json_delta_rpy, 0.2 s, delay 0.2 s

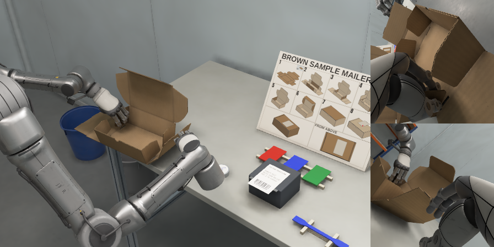R 575 -292 899, 45 51 -73, 22 73 65, 43, tips 14 21 134, 25 80 136, 6 81 136, -11 81 131. L 615 107 833, 42 0 -91, 0 100 0, 0, tips 17 -43 134, 29 -56 135, 7 -56 135, -11 -55 131. Base. Camera -249 -1177 1846, 56 60 -57, 69 -72 -8

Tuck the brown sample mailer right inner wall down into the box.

{"right": {"position": {"x": 2.0, "y": 0.3, "z": 10.6}, "rotation": {"roll": 4.1, "pitch": -5.4, "yaw": -0.7}}, "left": {"thumb": {"thumb_x": 0.0, "thumb_y": 0.0, "thumb_z": -1.0}}}
